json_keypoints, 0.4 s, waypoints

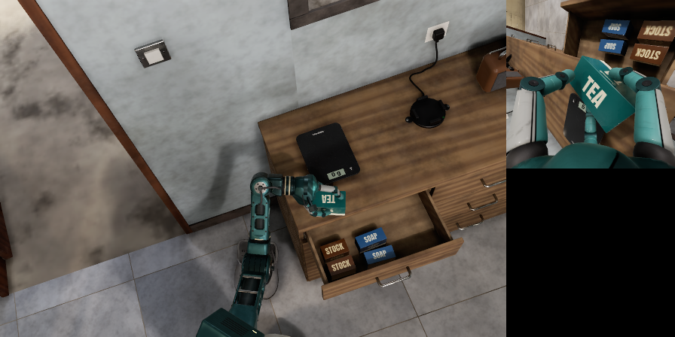R 465 -423 914, -25 -66 -71, 26 66 -71, 62, tips 0 -37 153, 35 20 154, -35 20 154. Camera -188 -184 2588, 45 -2 -89, -30 -95 -13
{"arm": {"points": [495.6, -343.7, 998.6, 454.3, -449.9, 942.7, 475.7, -395.7, 884.6], "thumb": [0.0, -36.7, 152.8], "index": [35.4, 20.4, 153.6], "middle": [-35.3, 20.4, 153.6]}}

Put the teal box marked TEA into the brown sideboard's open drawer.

{"arm": {"points": [489.8, -353.9, 997.4, 450.1, -455.0, 936.2, 467.5, -410.3, 888.5], "thumb": [0.0, -36.4, 152.7], "index": [23.1, 13.3, 150.5], "middle": [-23.2, 13.3, 150.5]}}
